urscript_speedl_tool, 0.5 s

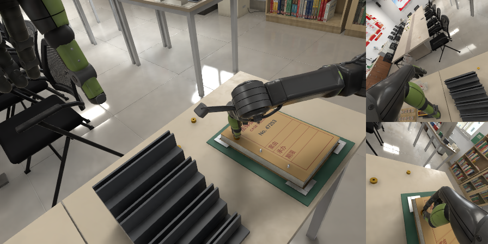R 65 515 507, -1 100 0, -2 0 100, 0, tips 13 39 122, 17 54 123, 7 44 66, -10 41 60, -21 41 53. L -151 117 218, 0 100 0, 84 0 -54, 96, tips 15 12 123, 21 -106 124, 4 -106 125, -13 -107 122, -28 -104 102. Camera 567, -11 66 74, 99 16 0

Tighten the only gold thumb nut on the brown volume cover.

speedl(in_tool([0.000, 0.000, 0.000, 0.00, 0.00, 0.00]), a=5) # right
rq_move(218) # right
set_thumb([0.000, -0.011, 0.001]) # right
set_index([-0.002, 0.012, 0.003]) # right
set_middle([-0.002, 0.000, 0.009]) # right
set_ring([0.000, 0.000, 0.003]) # right
set_little([-0.001, -0.002, 0.005]) # right
speedl(in_tool([0.000, -0.001, 0.000, 0.00, 0.00, 0.00]), a=5) # left
rq_move(0) # left
set_thumb([0.000, 0.000, 0.000]) # left
set_index([0.000, 0.000, 0.000]) # left
set_middle([0.000, 0.000, 0.000]) # left
set_ring([0.000, 0.000, 0.000]) # left
set_little([0.000, 0.000, 0.000]) # left
